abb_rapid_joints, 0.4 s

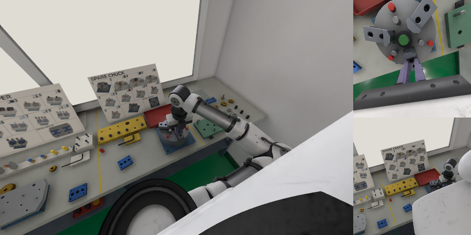R joints 97 83 -81 130 90 -102 41, 546 -196 978, 0 0 -100, -13 -99 0, 13. Torso joints 688. Base. Head -26 49. Camera 239 -34 1477, 60 -29 -75, -44 -90 0
MoveAbsJ [96.6,82.5,-80.8,130.5,90.2,-102.0,40.7], vmax, fine, tool0;
g_MoveTo 13.2;
Set_torso [687.5];
Set_base [0.0,0.0,0.0];
Set_head [-25.8,48.6];

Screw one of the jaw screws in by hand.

MoveAbsJ [96.4,81.9,-81.1,130.4,89.5,-102.1,53.3], vmax, fine, tool0;
g_MoveTo 0.2;
Set_base [0.0,0.1,0.0];
